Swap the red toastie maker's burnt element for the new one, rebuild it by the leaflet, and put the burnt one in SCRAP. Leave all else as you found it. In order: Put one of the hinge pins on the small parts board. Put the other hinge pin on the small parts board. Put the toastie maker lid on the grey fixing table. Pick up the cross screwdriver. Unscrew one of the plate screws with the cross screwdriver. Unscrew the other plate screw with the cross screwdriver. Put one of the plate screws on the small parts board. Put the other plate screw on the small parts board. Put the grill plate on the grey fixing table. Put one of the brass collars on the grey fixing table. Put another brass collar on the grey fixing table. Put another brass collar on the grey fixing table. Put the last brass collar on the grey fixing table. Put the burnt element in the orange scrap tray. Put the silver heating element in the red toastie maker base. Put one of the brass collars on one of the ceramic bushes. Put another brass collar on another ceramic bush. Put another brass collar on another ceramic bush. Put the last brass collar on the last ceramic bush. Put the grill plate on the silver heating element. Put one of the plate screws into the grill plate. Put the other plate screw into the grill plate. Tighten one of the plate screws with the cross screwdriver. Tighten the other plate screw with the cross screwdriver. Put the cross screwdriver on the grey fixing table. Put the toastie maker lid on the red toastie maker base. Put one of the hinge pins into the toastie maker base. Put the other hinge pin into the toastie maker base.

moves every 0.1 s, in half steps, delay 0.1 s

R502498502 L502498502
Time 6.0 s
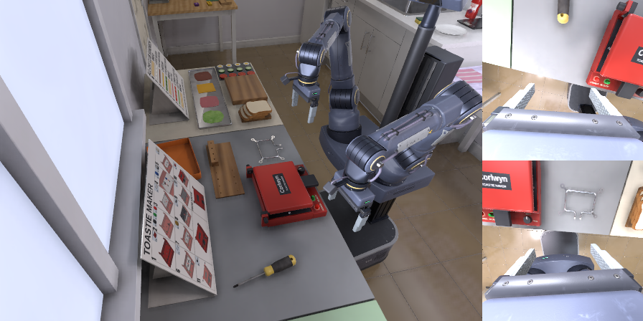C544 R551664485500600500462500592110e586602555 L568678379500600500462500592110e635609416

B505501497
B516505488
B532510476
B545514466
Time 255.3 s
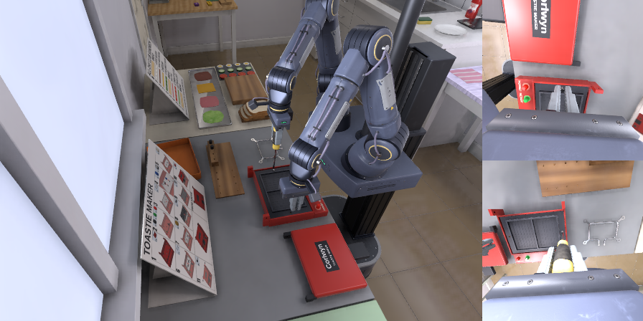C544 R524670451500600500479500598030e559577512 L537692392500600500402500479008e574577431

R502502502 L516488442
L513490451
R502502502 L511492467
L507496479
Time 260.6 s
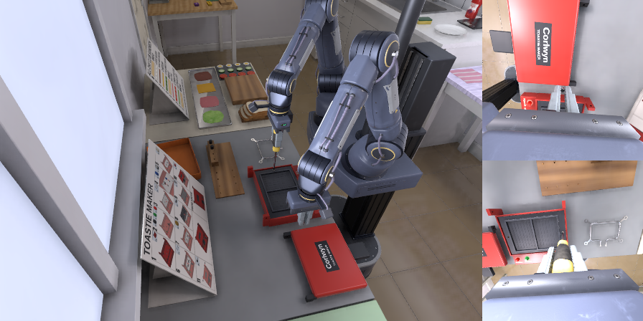C544 R524672451500600499479501598030e558577512 L540690378501600500402501479008e574577424

R502502502
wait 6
R500502502
hold
hold
hold
hold
R502502502
hold
hold
hold
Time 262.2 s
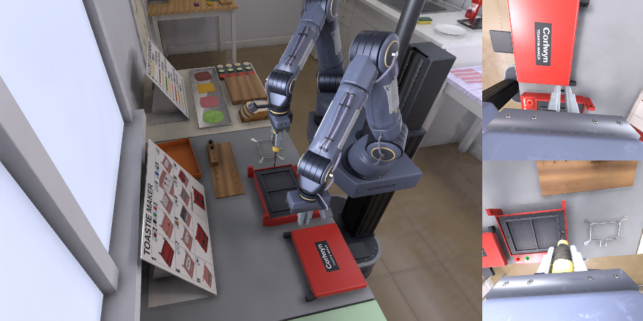C544 R524672451500600499479501598030e558577511 L540690378501600500402501479008e574577424

R502502500
hold
hold
R502502502
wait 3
R501502504
hold
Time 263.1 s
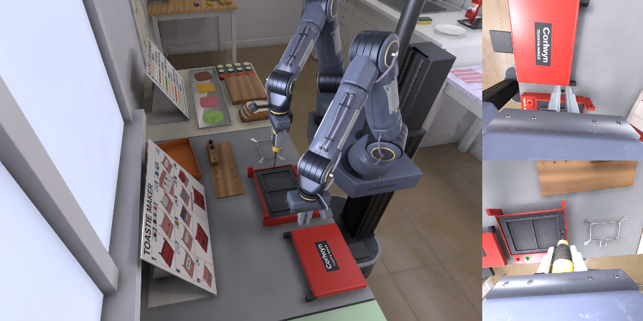C544 R524672451500600500479500598030e558577511 L540690378501600500402501479008e574577424

hold
hold
hold
R502502502
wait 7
R502498502
R502496502
R502494502
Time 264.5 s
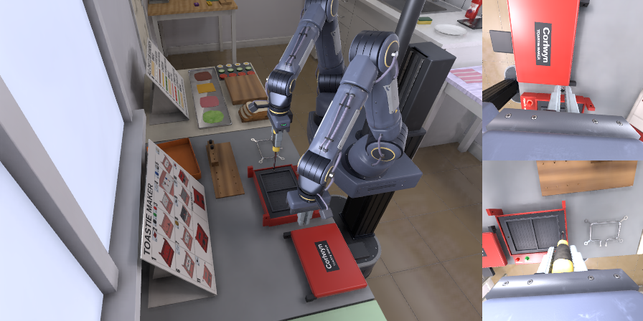C544 R524672451500600499479501598030e559577512 L540690378501600500402501479008e574577424

R502492502
hold
hold
hold
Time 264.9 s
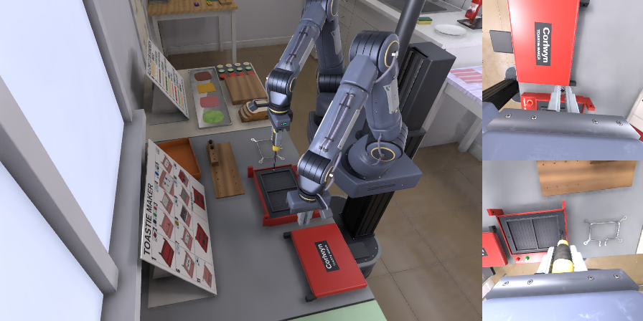C544 R524671451500600499479501598030e559577512 L540690378501600500402501479008e574577424

hold
hold
hold
hold
hold
hold
hold
hold
hold
hold
R500498502
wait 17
R502502502
R502504502
R502504502
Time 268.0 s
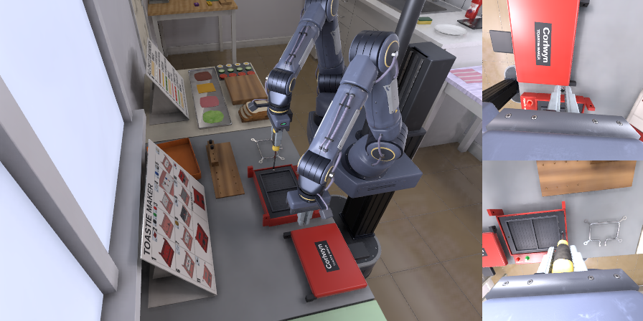C544 R524671451500600499479501598030e558577512 L540690378501600500402501479008e574577424

R502502502
R502504502
R502504502
hold
R502498502500500500500
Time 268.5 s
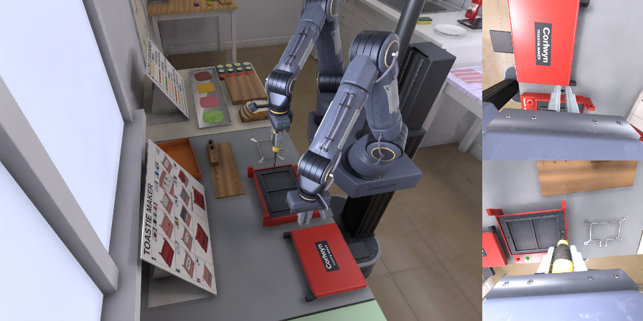C544 R524672451501600499479501598030e558577512 L540690378501600500402501479008e574577424

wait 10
R502500502
R502502502
R502504502
R502504502500496500500
R502504502500490500500
R502504502500484500500
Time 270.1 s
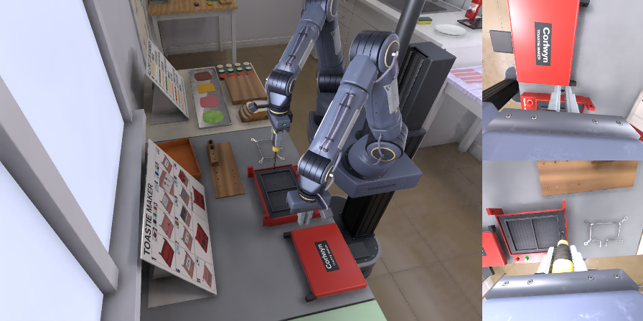C544 R524672451500600499476501597030e558577512 L540690378501600500402501479008e574577424

R502502502500484500500
R502502502500484500500
R502502502500482500500
R502502502500482500500
